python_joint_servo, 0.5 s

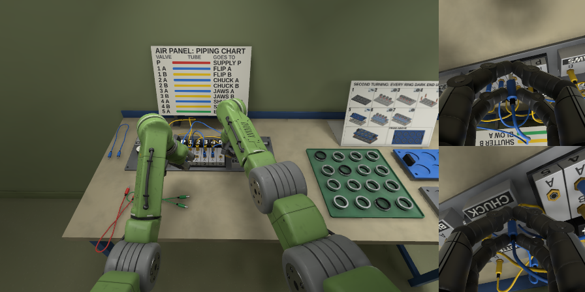R joints -15 47 29 16 20 -97 -20, 719 -64 88, 23 -11 -97, 42 91 0, 0, tips 19 -5 148, 18 7 148, -18 11 146, -18 -10 146. L joints -4 8 39 80 55 -132 -54, 610 132 147, 37 -13 -92, 34 94 0, 0, tips 18 6 146, 18 -6 146, -18 -12 146, -18 13 146. Torso joints 773. Base. Head 0 46. Camera 115 1 741, 70 0 -72, 0 -100 0
right.servo_j([-0.270, 0.822, 0.508, 0.273, 0.348, -1.691, -0.342])
right.gripper.move(0.000)
right.move_thumb(0.019, -0.005, 0.148)
right.move_index(0.018, 0.007, 0.148)
right.move_middle(-0.018, 0.011, 0.146)
right.move_ring(-0.018, -0.010, 0.146)
left.servo_j([-0.075, 0.137, 0.686, 1.398, 0.958, -2.312, -0.948])
left.gripper.move(0.000)
left.move_thumb(0.018, 0.006, 0.146)
left.move_index(0.018, -0.006, 0.146)
left.move_middle(-0.018, -0.012, 0.146)
left.move_ring(-0.018, 0.013, 0.146)
torso.move(0.773)
base.move(0.000, 0.000, 0.000)
head.move(0.000, 0.798)

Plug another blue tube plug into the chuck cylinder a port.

right.servo_j([-0.269, 0.838, 0.460, 0.270, 0.332, -1.652, -0.354])
right.move_thumb(0.019, 0.003, 0.144)
right.move_index(0.018, -0.005, 0.142)
right.move_middle(-0.018, 0.001, 0.143)
right.move_ring(-0.018, 0.000, 0.142)
left.servo_j([-0.075, 0.143, 0.682, 1.392, 0.956, -2.308, -0.950])
left.gripper.move(0.001)
left.move_thumb(0.018, 0.003, 0.144)
left.move_index(0.018, -0.002, 0.144)
left.move_middle(-0.018, -0.004, 0.144)
left.move_ring(-0.018, 0.005, 0.144)
